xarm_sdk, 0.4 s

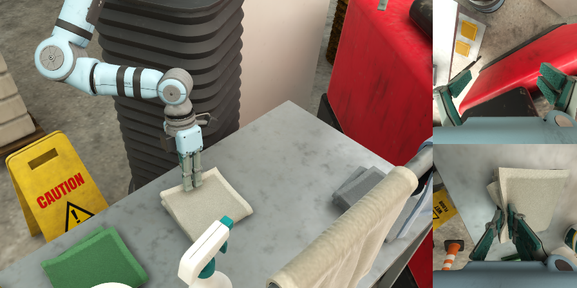R 268 -406 39, 17 -18 -97, 84 -49 24, 11. L 552 212 264, 0 0 -100, 0 100 0, 120. Camera 569 -896 714, -31 65 -70, 91 42 -1
right.set_servo_cartesian([267.6, -406.5, 39.3, 166.1, 3.7, 58.6])
right.set_gripper_position(78)
left.set_servo_cartesian([552.0, 211.9, 263.8, -180.0, 0.0, -180.0])
left.set_gripper_position(850)

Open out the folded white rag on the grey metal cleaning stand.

right.set_servo_cartesian([268.4, -403.6, 39.0, 166.1, 3.8, 58.5])
right.set_gripper_position(36)
left.set_servo_cartesian([552.0, 212.0, 263.8, -180.0, 0.0, -180.0])
